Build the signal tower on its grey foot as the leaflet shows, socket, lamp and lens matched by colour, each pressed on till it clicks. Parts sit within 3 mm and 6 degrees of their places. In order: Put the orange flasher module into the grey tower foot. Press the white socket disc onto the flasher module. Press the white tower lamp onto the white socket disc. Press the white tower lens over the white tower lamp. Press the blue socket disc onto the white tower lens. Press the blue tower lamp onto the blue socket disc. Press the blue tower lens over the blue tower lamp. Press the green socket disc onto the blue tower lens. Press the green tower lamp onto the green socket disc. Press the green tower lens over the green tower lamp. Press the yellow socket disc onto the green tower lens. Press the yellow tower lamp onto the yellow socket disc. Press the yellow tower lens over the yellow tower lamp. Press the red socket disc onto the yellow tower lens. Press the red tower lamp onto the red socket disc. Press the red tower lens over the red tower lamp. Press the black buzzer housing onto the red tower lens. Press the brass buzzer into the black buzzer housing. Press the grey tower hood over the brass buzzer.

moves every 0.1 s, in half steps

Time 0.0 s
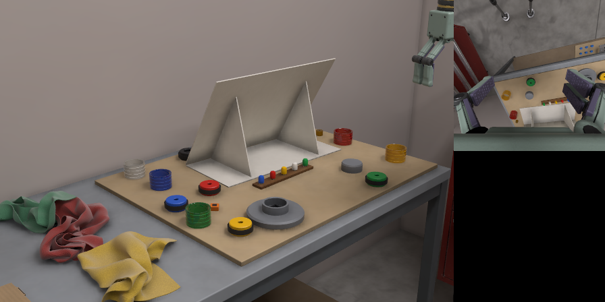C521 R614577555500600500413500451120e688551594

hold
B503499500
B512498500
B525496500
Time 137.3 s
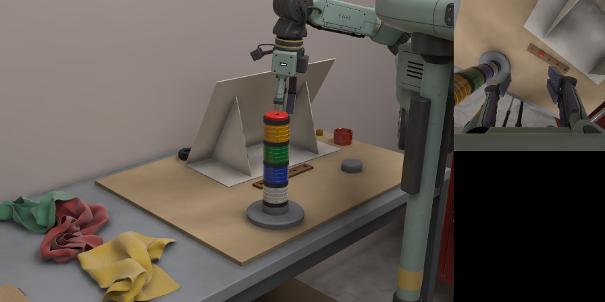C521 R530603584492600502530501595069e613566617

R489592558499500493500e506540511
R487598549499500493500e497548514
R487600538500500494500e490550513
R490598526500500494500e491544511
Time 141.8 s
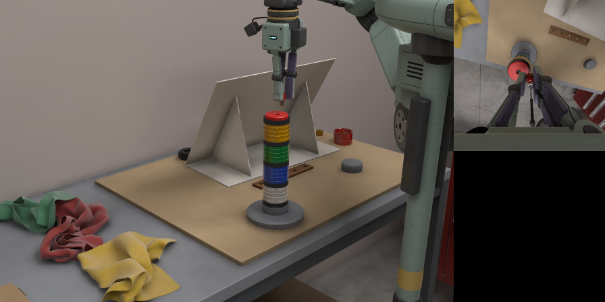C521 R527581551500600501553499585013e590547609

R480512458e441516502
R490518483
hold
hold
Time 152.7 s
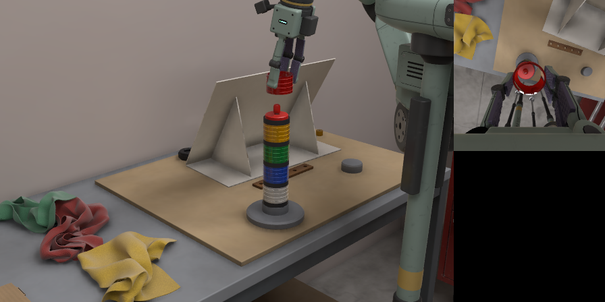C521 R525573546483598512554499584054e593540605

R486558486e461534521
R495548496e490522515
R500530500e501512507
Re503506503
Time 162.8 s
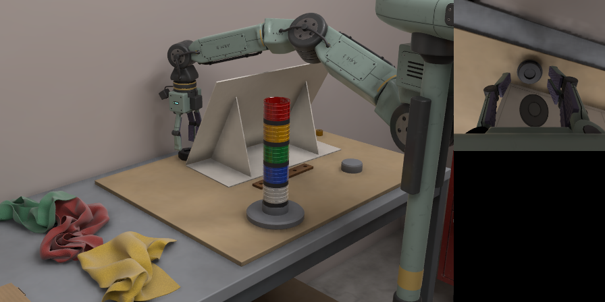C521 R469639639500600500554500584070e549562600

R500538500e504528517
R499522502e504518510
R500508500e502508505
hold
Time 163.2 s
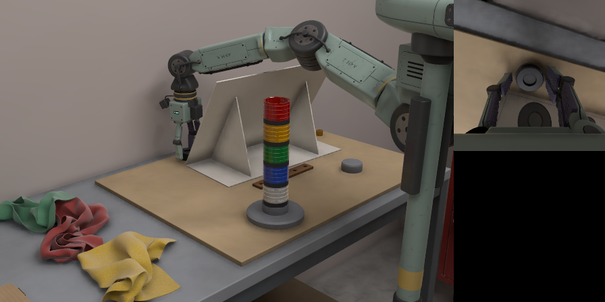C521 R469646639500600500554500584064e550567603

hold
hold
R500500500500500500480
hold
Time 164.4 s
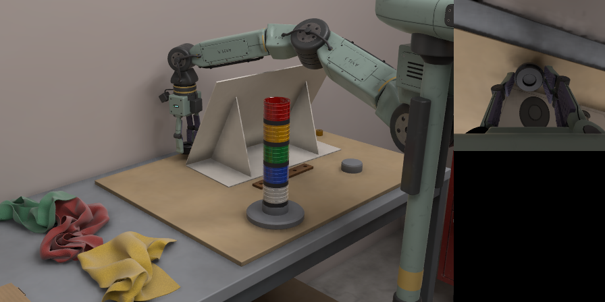C521 R468639639500600500554500584054e551566603

R500410500e509492504
R500400489e505486498
R499398476e504476491
R498408456e505464487
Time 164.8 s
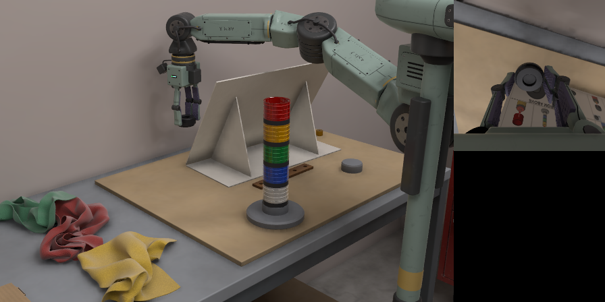C521 R468618636499600500554500584054e553562603

R499416439e510466491
R502426425e514478502
R504432420e516486504
R507438414e515482500
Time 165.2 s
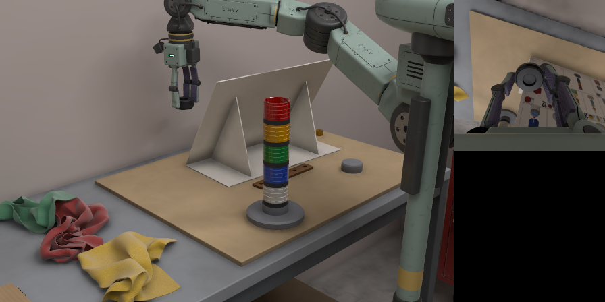C521 R469601619499600501554500584054e557556602

R508444411e513484499
R514450406e513484499
R518454408e511490500
R521456405e512486498
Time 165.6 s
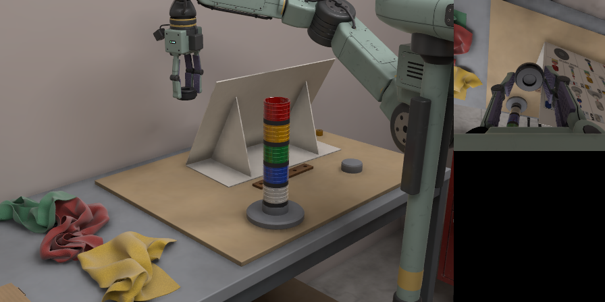C521 R472591602499600501554500584054e560552602

R526460405e509490499
R534464406e508494501
R537468409e512488498
R544470408e515482495
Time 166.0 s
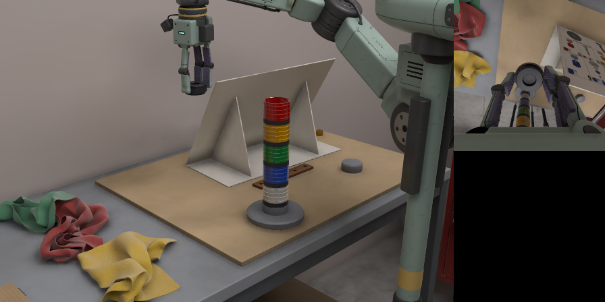C521 R480582579499600501554500584054e563549602

R550472408e507498503
R559474412e511498504
R565478419e519488501
R571484425
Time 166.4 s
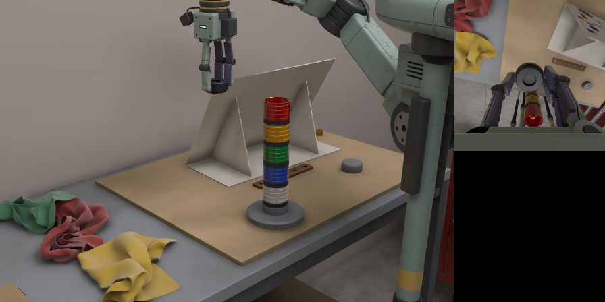C521 R492577563499600501554500584054e567547602

R579488428e523496507
R584492437e517512516
R589494445e526510517
R590500459
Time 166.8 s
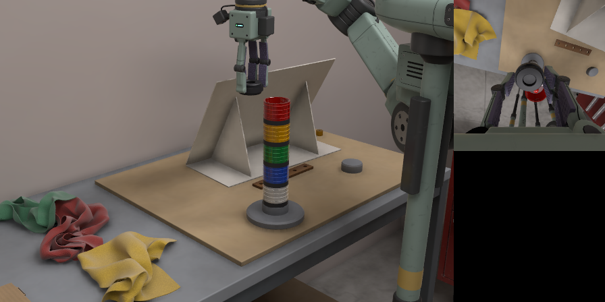C521 R512574548498600501554500584054e573547605

R580504472
R561508484
R535512493
hold
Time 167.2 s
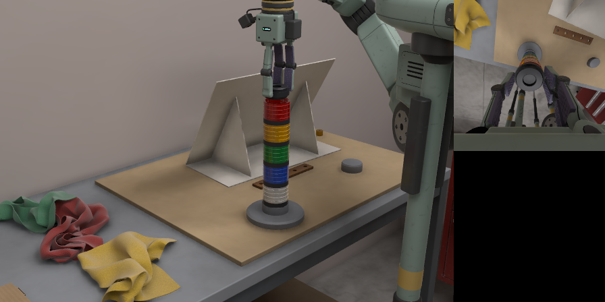C521 R524576545499600500554500584054e581547608

hold
R500500500
hold
R500502500
R500508500
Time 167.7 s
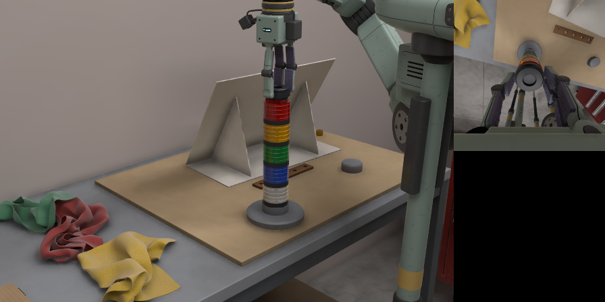C521 R524576545500600500554500584054e581548608

R500514500
R500516500
R500516500
R500516500
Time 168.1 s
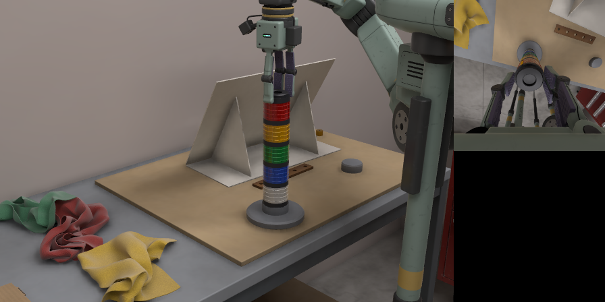C521 R524579545500600500554500584054e581549608

R500518500
hold
hold
R500508500
R500500500
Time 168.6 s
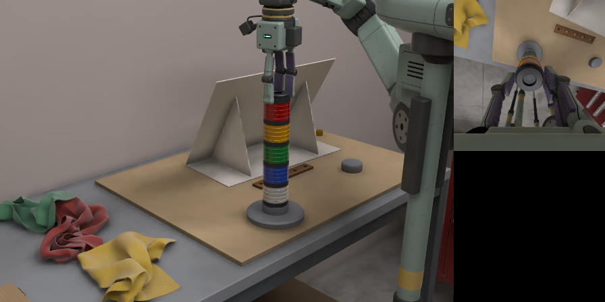C521 R524579545500600500554500584054e581548608

R500498500
R500498500
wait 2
R500498500500500500514
hold
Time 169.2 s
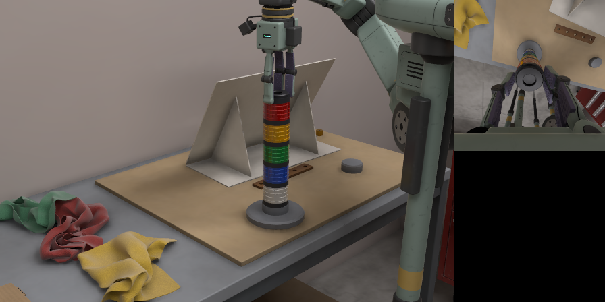C521 R524579545500600500554500584055e581548608

hold
hold
hold
hold
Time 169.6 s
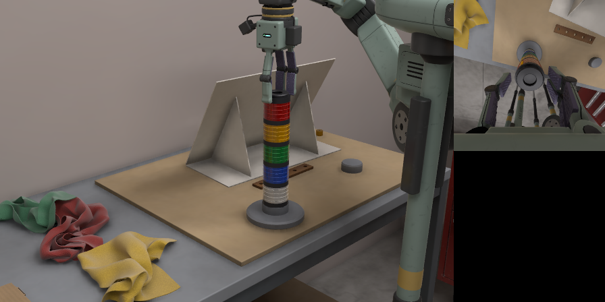C521 R524579545500600500554500584068e581548608

R503492503
R509476506500498500500
R524468521500494500500e517506507
R547472543500492500500e537524521
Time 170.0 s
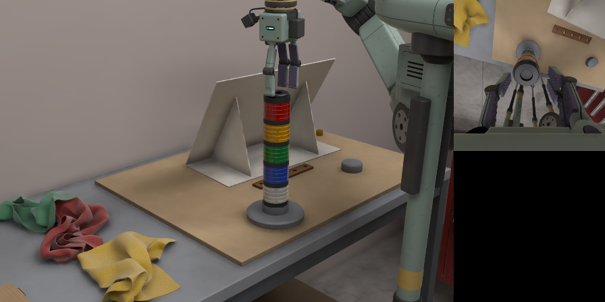C521 R525576546500600500553500585068e583548609

R568480562500488500500
R575486569500486500500e585532526
R578492573501486498500e617514510
R576496574501486498500e636498490
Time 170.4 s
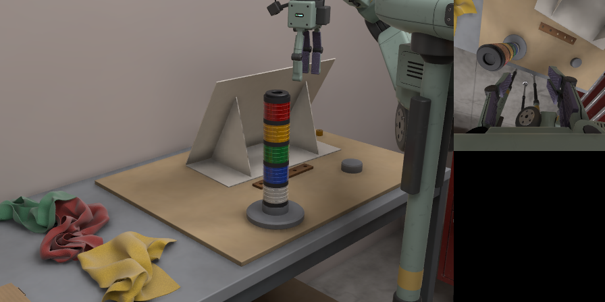C521 R540572560499600500545501589068e602555614

R574500578501484498500e641496477
R572502577501484498500e633498465
R573504581501482498500e628500455
R570506582501482498500e615502450
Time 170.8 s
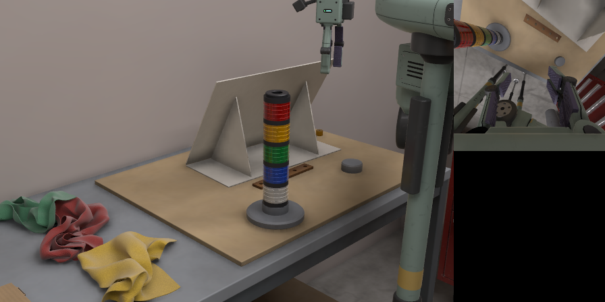C521 R556572577499600500534501594068e631555608

R567508585501482498500e600502445
R566510587503482499500e586504446
R562512588503482499500e569506452
R558514590501482498500e555508460
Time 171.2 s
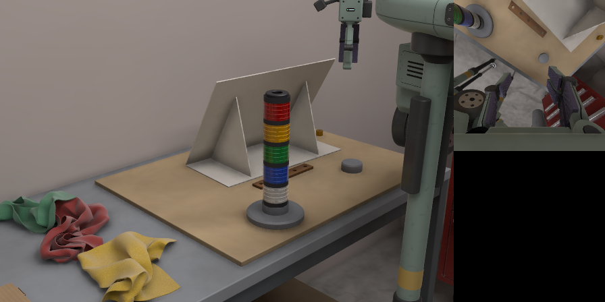C521 R572574598500600500519500598068e651557597

R554516591501482498500e541510469
R551518594502482501500e531512478
R546522594502480501500e523504481
R541526596503480499500e514484476
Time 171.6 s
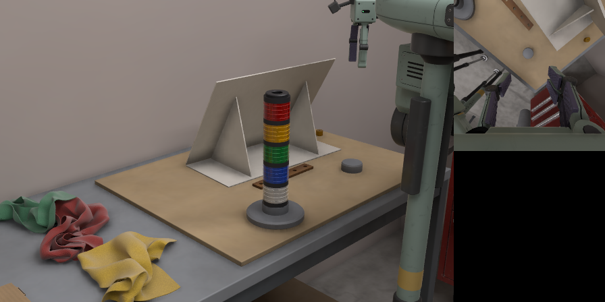C521 R582577616499600499507501600068e658559591

R536528599503482499500e503486486
R529530598503482499500e493510512
R520536599503482499500e485510522
R511540600503482499500e480502522
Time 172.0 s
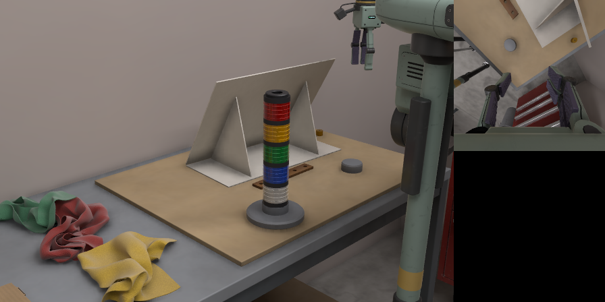C521 R590585640500600498491502600068e657559592

R501542598504482500500e471510534
R493548598504482501500
R483554595502482501500
R473556588503482499500
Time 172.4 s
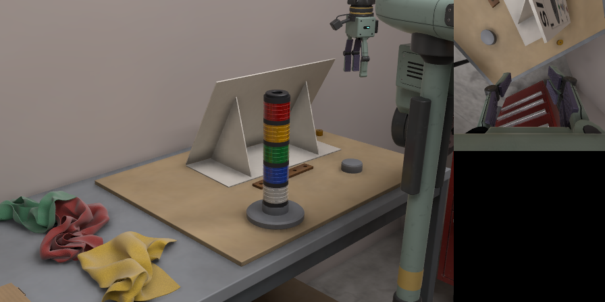C521 R589595661499600499477501597068e650563601

R462562584503482499500
R454568576504484500500
R448572565504484500500
R443576557503484499500
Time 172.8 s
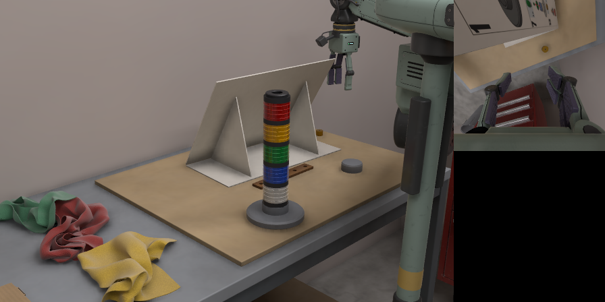C521 R581609677500600499465501594068e638570611

R444582547503486499500
R446590537502486501500
R458594524502488501500
R476588512
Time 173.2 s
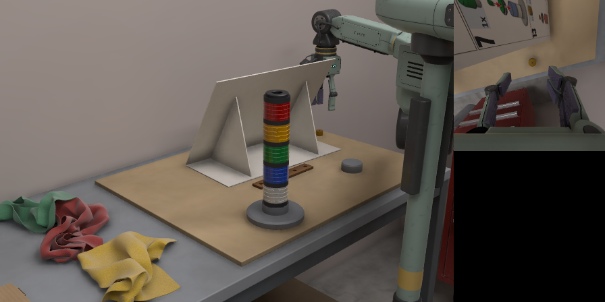C521 R571625684500600499456501590068e628580617

R488576504504496501500
R494552500
R498532499
hold
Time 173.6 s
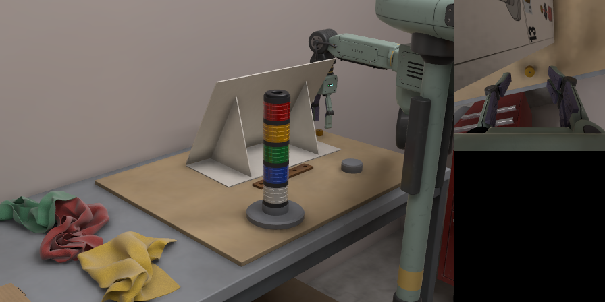C521 R569640685500600500454500589069e629586618

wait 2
R498500499
hold
R498500499
R498500499
hold
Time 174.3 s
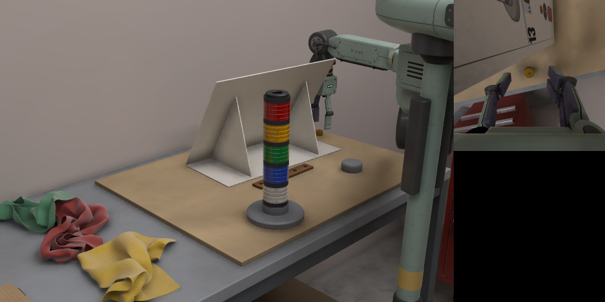C521 R569640685500600500454499589068e629586618

hold
R498516499498500499463
R498528499
R498528499
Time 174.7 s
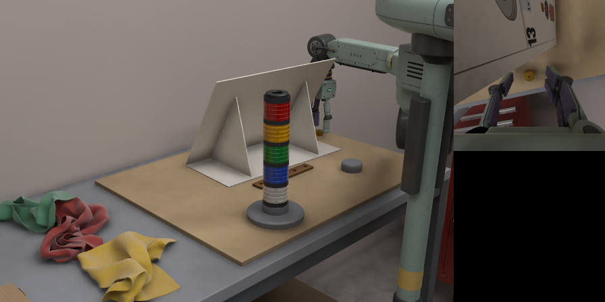C521 R569643685500600500454500589061e629587618

R500518500
hold
R500502500
hold
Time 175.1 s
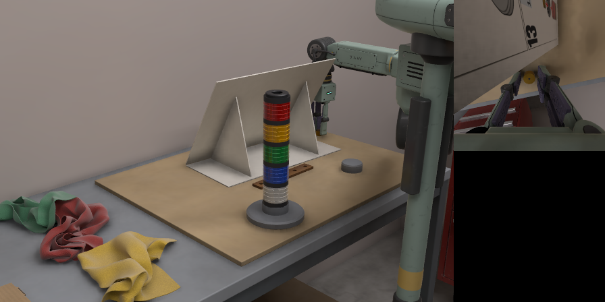C521 R569646685500600500454500589031e629589618

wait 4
R502500501
hold
hold
hold
R500500500500500500479
hold
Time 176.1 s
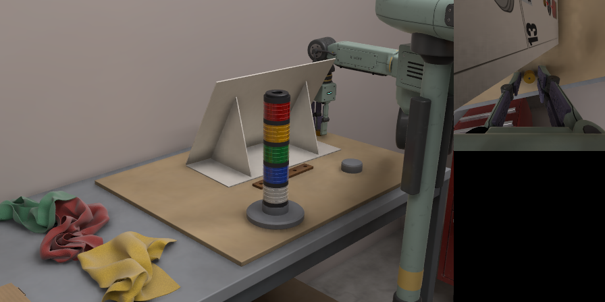C521 R569646685500600500454500589031e629589618

hold
hold
hold
hold
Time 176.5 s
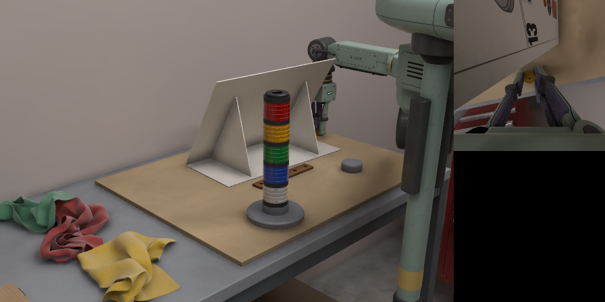C521 R569646685500600500454500589020e629589618

hold
hold
R500488500
R498468499
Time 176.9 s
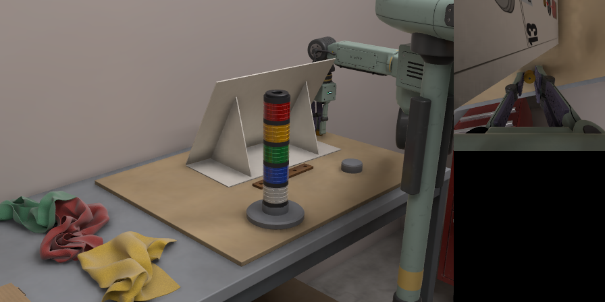C521 R569646685500600500454500589020e629588618

R500442500
R500418500
R498400499
R497394497
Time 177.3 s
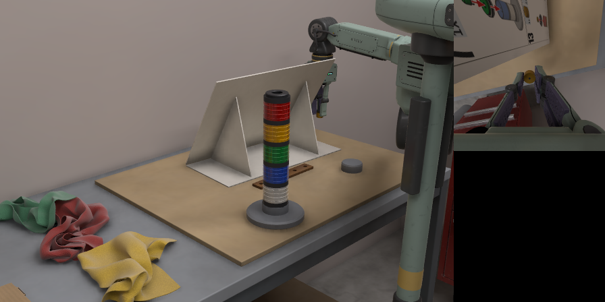C521 R569631685500600500454500589020e627580618

R494394493
R492396488
R488398482
R482400475
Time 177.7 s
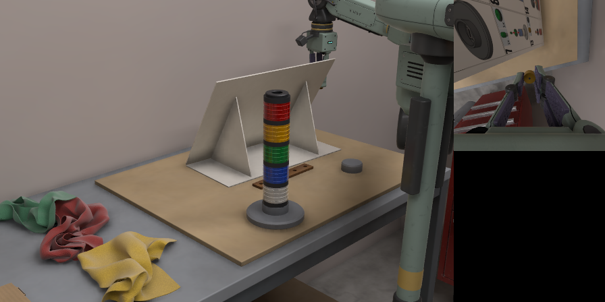C521 R567605683500600500454500589020e623568616

R477406467
R471408454
R468418442
R462430433
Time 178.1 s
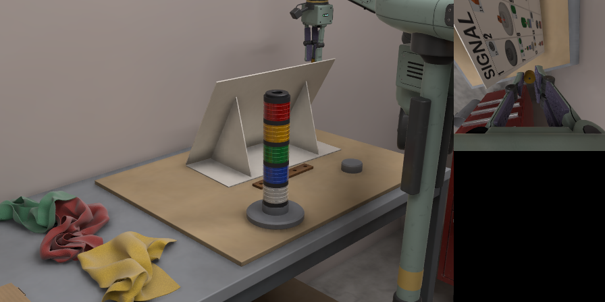C521 R561585673500600500454500589020e620558613

R460442423
R461452415
R461460411
R460466406
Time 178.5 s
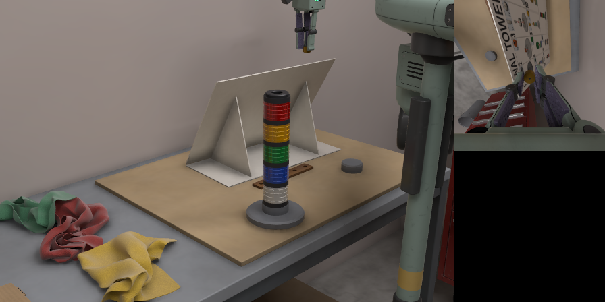C521 R552573654500600501454500589020e620551609

R463474405
R465478404
R464482401
R465484400
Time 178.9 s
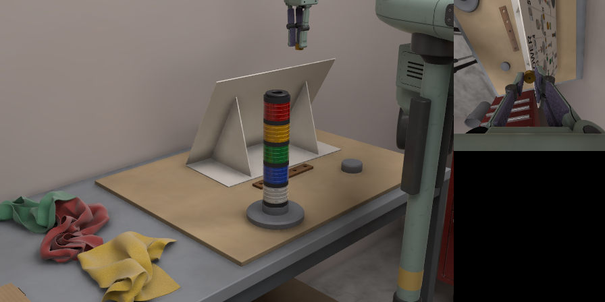C521 R546569636500600501454500589020e621546606

R467486400
R468488398
R468490398e486484492
R468492397e478492500
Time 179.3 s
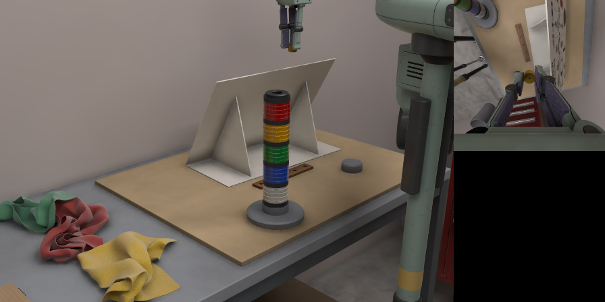C521 R539566614500600501454500589020e620541603

R469494395e471498508
R471494396e464500509
R475494397e459500509
R475496397e451500508
